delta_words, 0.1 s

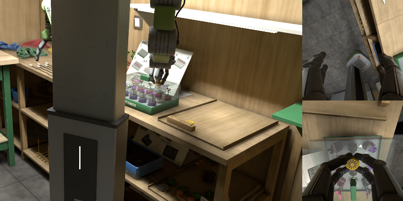R 76 493 1697, 0 100 0, -64 0 -77, 3, tips 20 -7 144, 18 12 145, -18 13 145, -18 -15 146. L -481 414 1730, 0 100 0, 93 0 35, 126, tips 18 74 147, 18 -74 147, -18 -74 147, -18 74 147. Base. Camera 1473, 3 33 94, 100 -8 0

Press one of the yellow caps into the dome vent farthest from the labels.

R right 1 down 4 close 3t498511494i500478489m500479489r500523489 L right 0 tipaway 0 B500500500
